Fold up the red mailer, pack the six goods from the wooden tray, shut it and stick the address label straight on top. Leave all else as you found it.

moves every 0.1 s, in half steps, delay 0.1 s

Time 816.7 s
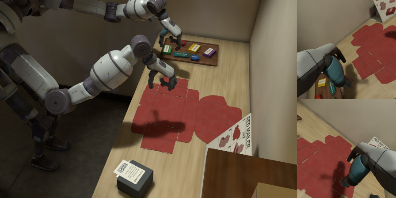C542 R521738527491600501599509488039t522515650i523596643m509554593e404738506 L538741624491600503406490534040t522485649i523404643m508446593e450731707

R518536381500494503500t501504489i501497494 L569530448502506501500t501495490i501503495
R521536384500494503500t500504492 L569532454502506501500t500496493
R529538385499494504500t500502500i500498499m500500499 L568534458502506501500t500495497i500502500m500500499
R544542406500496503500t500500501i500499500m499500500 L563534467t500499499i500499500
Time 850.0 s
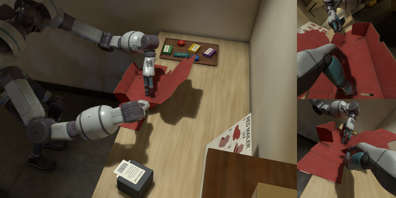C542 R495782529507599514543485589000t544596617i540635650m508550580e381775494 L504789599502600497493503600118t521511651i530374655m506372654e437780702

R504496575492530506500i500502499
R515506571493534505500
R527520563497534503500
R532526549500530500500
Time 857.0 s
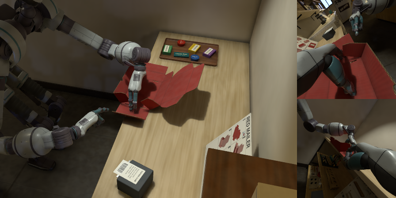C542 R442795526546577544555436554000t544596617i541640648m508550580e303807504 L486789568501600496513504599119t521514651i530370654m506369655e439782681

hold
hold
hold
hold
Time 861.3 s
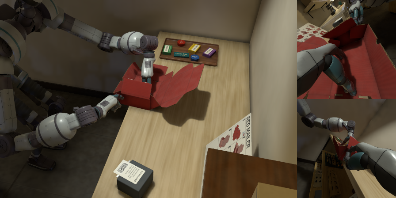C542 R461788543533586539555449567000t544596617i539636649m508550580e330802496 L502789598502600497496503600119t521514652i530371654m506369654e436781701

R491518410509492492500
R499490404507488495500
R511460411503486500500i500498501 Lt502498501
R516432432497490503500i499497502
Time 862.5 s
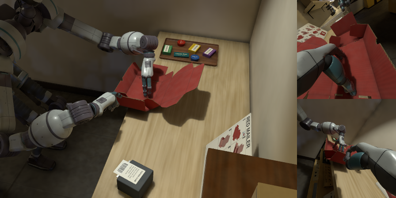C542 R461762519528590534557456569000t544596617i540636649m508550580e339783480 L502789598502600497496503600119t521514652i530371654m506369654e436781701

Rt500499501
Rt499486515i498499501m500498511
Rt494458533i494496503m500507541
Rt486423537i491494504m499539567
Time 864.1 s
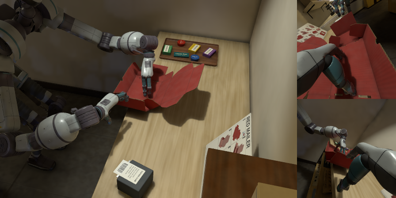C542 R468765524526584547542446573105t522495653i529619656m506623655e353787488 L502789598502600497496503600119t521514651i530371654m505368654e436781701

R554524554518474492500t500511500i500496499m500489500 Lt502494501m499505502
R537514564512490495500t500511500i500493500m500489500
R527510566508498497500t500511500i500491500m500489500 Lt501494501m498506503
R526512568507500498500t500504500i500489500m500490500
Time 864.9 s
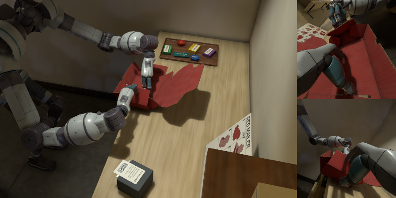C542 R482770552523574564525432569069t521513653i530603655m506602655e368795505 L502789598502600497496503600119t522513651i530371654m506368654e436781701

R528512550477500509500t500512499i500492499m500495499 Lt501495501
R527512534468500512500t501516499i499490499m500494499 Lm499508502
R518510513477500509500t500497500i500501500m500501500
hold
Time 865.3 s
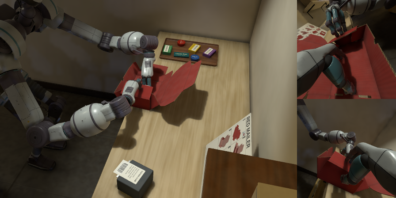C542 R487772561518584550528447580052t522525653i530597654m506599654e375790504 L502789598502600497496503600119t522512651i530371654m506369654e436781701

Ri500505501
R505508497499502502500t500496500i500503500 Lt501496501
Rt500499500i500501500m499501501
Rm499500501 Lm499508503
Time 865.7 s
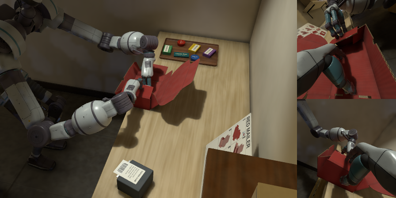C542 R487772561518586549529448581066t521515653i530602655m506602654e375790504 L502789598502600497496503600119t522512652i530371654m506369654e436781701

Ri500499500
hold
hold
Rm500499501 Lm500508502
hold
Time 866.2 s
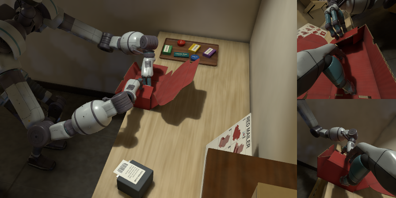C542 R487772561518586548529448581067t521515653i530601655m506602655e375789503 L502789598502600497496503600119t522513652i530371654m506369655e436781701

hold
Rm500498500
hold
Rm500498499
Lt500493503i500503501m499507501
L503516500t500489503i500507501m500506500
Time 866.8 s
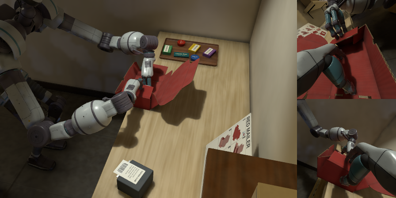C542 R487772561518586548529448581067t521515653i530601655m506602655e375789503 L502789598502600497496503600119t522513652i530371654m506370655e436781701

L502492501t500489502m500508500
Rm499497500 L503454500t500492501i500505500m500512500
L501414498t500496500i500504500m500505500
L493398502502486501500i500504500m500504500
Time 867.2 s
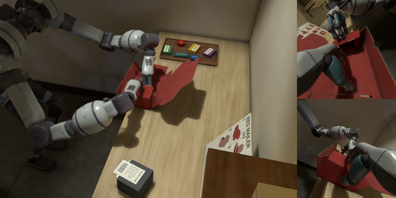C542 R488773561518586549529448581067t521515653i530601655m506602654e375790503 L502780598500600500496500600103t522503654i530379655m506380654e440776700

L485408508502466501500t500495501i500504501
Rm500497500 L475432513503452503500t500501500i500499500m500501500
Rm500496500 L461456514506446505500t500499500i500501500
L450482512509444505500t500494500i500505500m500503500
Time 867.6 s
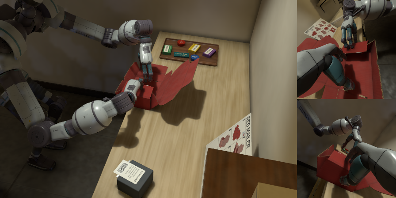C542 R487772561518586549529448581066t521515653i530601655m505602654e375789504 L496764600498600502465498594100t522501654i530381655m506381654e441773703

Rm501497500 L445496511510444506500t500486501i500510501m500505500
L443508511511444509500t500503499i500498499m500501500
L441514510512444510500t500507499i500495499e499496510
Rm501496500 L445532508512450508500i500494499e506476529
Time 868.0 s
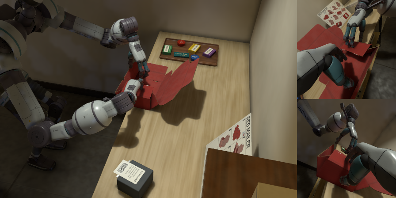C542 R488772561518586549529448580066t521515653i530601655m506602655e375789504 L484765603491599507430488571095t522498654i530384655m506383654e440775705

L455550506510458506500e507468543
L476564503506472505500e503472542
Rm500496499 L501566498e495490530
L525548493500498503500
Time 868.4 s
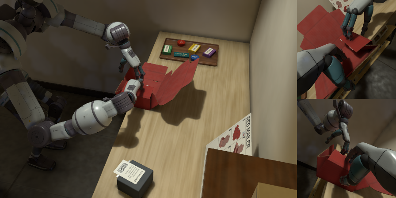C542 R488772561518586549529448580066t521515653i530601655m506601655e375790504 L478775604486599510417483553100t522502653i530382655m506382654e441770712

L542526486
L550510482
L551506484
L538504490
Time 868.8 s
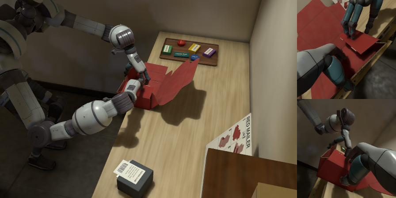C542 R488773561518586548529448581066t521515653i530601655m506601654e375790504 L486780601485598510417482553101t522504653i530382655m506382654e441770710

L518504494t499497501
Rm500500501 L493482502498500496500t499496501
Rm500501501 L474450509t499494501
Rm500502502 L482420508495500493500t499497500
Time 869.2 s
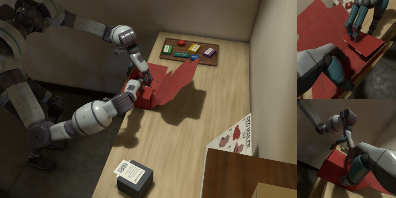C542 R488773561518586548529448580064t521515653i530601655m506598653e375790503 L488777600486599509417483553101t521503653i530382655m506382654e443769708

Rm500502501 L506400500494500489500
Rm500502501 L532396493492500488500t500501500e529450488
Rm500502501 L552402489492498488500
Rm500502501 L567412487492496488500
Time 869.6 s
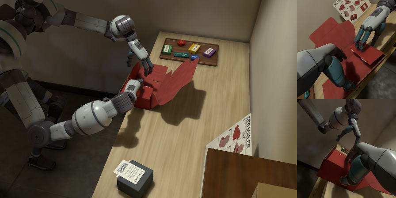C542 R487773561518586548529448581066t521515653i530601655m506600655e375789503 L493754600495600504416494553099t521502653i530382655m506382654e448758706

L574416485491496487500
Rm500502500 L577418485492498485500
L578418486492498485500
L580420484492496485500
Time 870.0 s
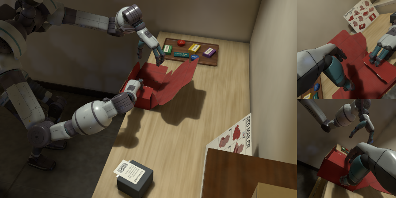C542 R487773561518586548529448581067t521515653i530601655m506602655e375790503 L510737596504600498414504552100t521502653i530382655m506382654e454749700

L579424481492496488500
L588440478494496489500e520452467
Rm500499500 L600458473495498490500
L607478468
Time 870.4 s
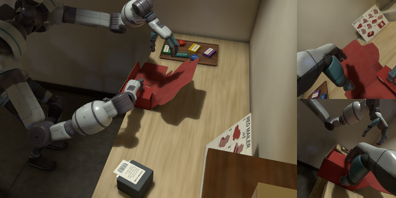C542 R487773561518586548529449581067t521515653i530601655m506603655e375790503 L529723592511599494414512549100t521502653i530382655m506382654e458738692

L608492467
L609500465
Rm500499499 L609502465
L591526471
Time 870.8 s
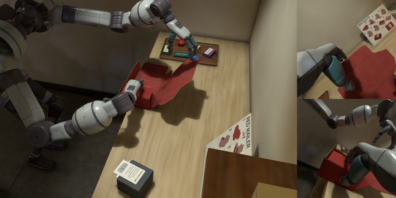C542 R487773561518586548529449581067t521515653i530601655m506602655e375790503 L552722584510599493414512549100t521502653i530382655m506382654e461729677

Rm500498499 L562558480
L526576494e493536505
Rm500498500 L493572505e491550529
L460540516e489550546
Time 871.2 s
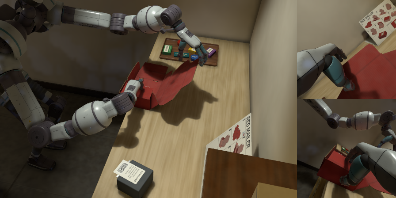C542 R488773561518586548529448581066t521515653i530601655m506602654e375790503 L558734582511599493414513549100t521502653i530382655m506382654e461733675

Rm500498501 L432502523e490538555
L417476526e491524556
L411474526e491520553
L414478526
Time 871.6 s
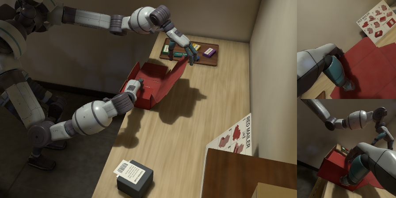C542 R487773561518586548529448581066t521515653i530601655m506601655e375790503 L542732587513599493414515549100t521502653i530381654m506382654e458740687

L418478527
L422480525
L424482524i500501500
L424484524
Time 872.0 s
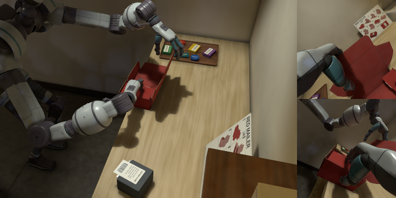C542 R487773561518586549529448581066t521515653i530601655m506601655e375790503 L525727593514599493414515549100t521502653i530382654m506382654e457743695

L425486525
L425486525e494500532
L425484525
L425484522
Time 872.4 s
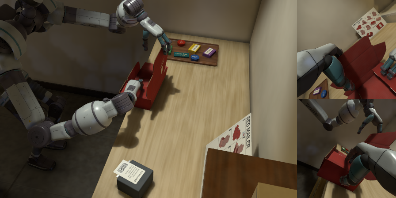C542 R487773561518586548529448581066t521515653i530601655m506601655e375790503 L509724598513599493414515549099t521502653i530382654m506382654e455745702

Rm500500499 L428484522i500499500
Rm500501500 L450490515
L479496506
L497502500
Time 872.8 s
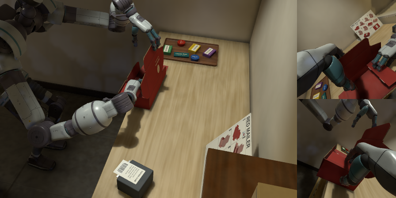C542 R487773561518586548529448581066t521515653i530601655m506601654e375790503 L499722601513599493414515549100t521502653i530381654m506382654e454745705

Li500501500
hold
hold
R503508505483500507500t500503500i500498500m500497500 L508500497i500501501
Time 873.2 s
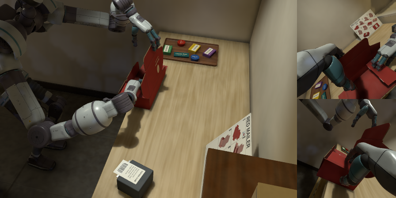C542 R487773561518586548529449581066t521515653i530601655m506602655e375790503 L499722601512599493414514549100t521502653i530381654m506382654e454745705

R506518511468498512500t500505500i500495500m500495500 L518500494
R508524518461498514500t500505500 L515500495
R507528519461500514500t500504500i500495500m500501500 Li501502500
R505518512474500509500t500502500i500499500m500501500
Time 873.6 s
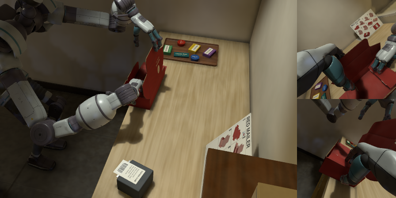C542 R489778563509596526532473591058t522519653i530596655m506598654e382782501 L501722600512599493414514549100t521502653i530382655m506382654e454744704

R502506504t500504500i500498500m500499500
Rt500505500i500497500m500496500
hold
Rt500504499i500496499m500496499 Li499500500
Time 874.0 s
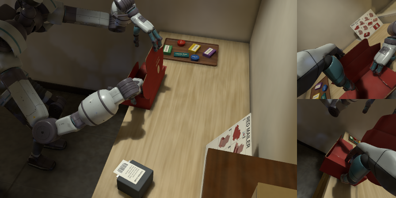C542 R489779563507597521532477592052t522523653i530595655m506598655e384780501 L501722600512599493414514549099t521502653i530383655m506382654e454745704

Rt500498500i500500499m500496500
Rt499497500 Li499499500
Rt499497500i500501500m500496500 L502500501
Rt500498500
Rt500499500
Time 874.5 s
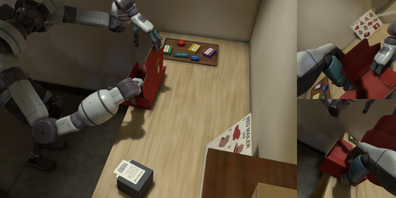C542 R489779563508597521532477592054t521521653i530595654m506596655e383781501 L501722601512599493414514549100t521502653i530382655m506382654e454745704

Rt500501500m500496499
Rt500501500
L514492493500498500500
L537474487
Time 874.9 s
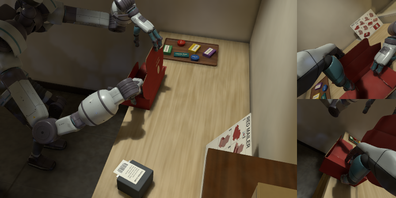C542 R489779563508597521532477592054t521521653i530595654m506595654e383781501 L502721600512599493414514549100t521502653i529381655m506382654e455744703

L537450487500498500500
L514426496
L475428507500500500500e513446498
Rm499497500 L436454522502502501500e503442542
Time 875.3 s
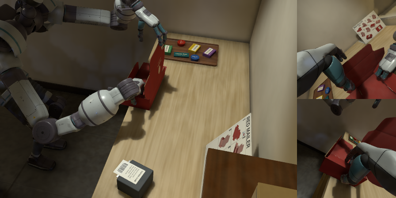C542 R489779563508597521532477592054t521521653i530595654m506594654e383780501 L505708599511599493413513548100t521502653i529382655m506382654e458734699

L421494530505510504500e491450577
L428530528505524507500e483484575
Rt501501500m500498500 L454562516505536510500
Rt501502500 L485590503506544511500
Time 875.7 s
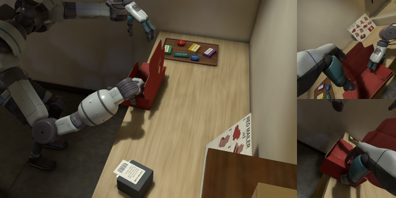C542 R488778563508597521532477592054t521520653i530595654m505594654e383781501 L490713604508600496421509561100t521502653i529382655m506382654e455731713

L505598497508546512500
Rm500499500 L511594494506546511500
L514588493505544507500
Rt500502500m501499500 L522588490503542503500
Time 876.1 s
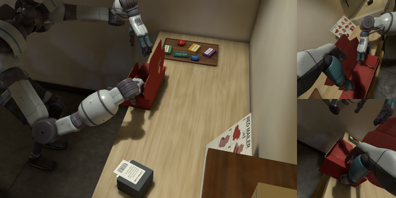C542 R489779563508597521532477592053t522521653i530595654m505594655e383781501 L492732603501600500446501584100t521502653i529382655m506382654e452742716

L529592488502542501500e485558487
Rt500503500 L532598485499544502500
L532600485499542502500
Rm500499500 L526600488500536500500
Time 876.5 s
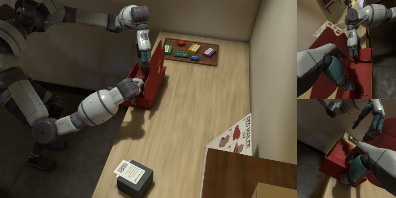C542 R489779563508597521532477592053t522521653i530595654m506594655e383780501 L498752601500600500475500597100t521502653i529382655m506382654e449753713

Rm500500499 L518598492500526500500
L510596495500514500500
L504594498
Rm500499500 L502596501
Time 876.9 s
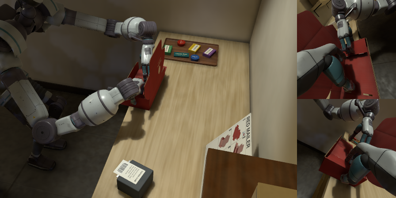C542 R489779563508597521532477592053t522521653i530595654m506595654e383780501 L500773599500600500487500599100t521502653i529382655m506382654e445762712

L502588501498500499500
L500572500
Rm499499501 L500556500
L500546500
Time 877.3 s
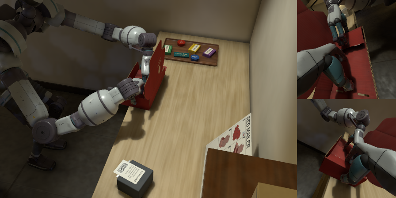C542 R489779563508597521532477592053t522521653i530595654m506595654e383780501 L501788599500600499487501599100t521502653i529382655m506382654e440770713

Rt499502500 L500536500
hold
L500536503m500498501
Rm501498500 Lt501499500m500498502
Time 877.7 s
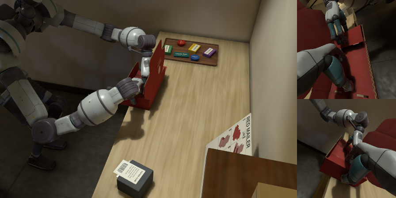C542 R488778563508597521532477592053t521521653i530595654m505595655e383780501 L501789599501600499487501599100t520503653i529382655m506383653e440770713

Li501500500
R503510497496500502500t501501500i500497501 Lt502499500m500497502
R500520494492500503500i500496501
R497528492486500507500i500495500m500499499 Lt502498500
R497532492483500507500t500501499i500499499m500498499 Lm500497502
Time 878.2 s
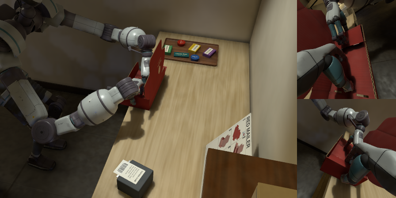C542 R487780562507598517533481593051t521522653i530593655m506595655e383780500 L501789599502600499487501599100t520503653i530382655m506383654e440770713

R501534496483498507500t500507499i500496499m500497499 Lt502498501
R504534498483498507500 Lm500496502
R506528500485500505500 Lt503498501
Rt500503500i500497500m500498500
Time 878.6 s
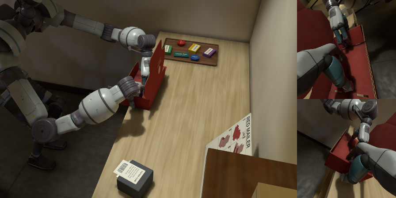C542 R486787561502600506532494594043t521528653i530590654m506592654e385778500 L501788599502600499487501599100t521502653i530382655m506383654e440770713

R504508498t500502500i500497500m500498500 Lm500496502
Rt500502500i500497500m500498500
Rt500502500i500496500m500498500
Rt500502500m500497500 Lm500495502
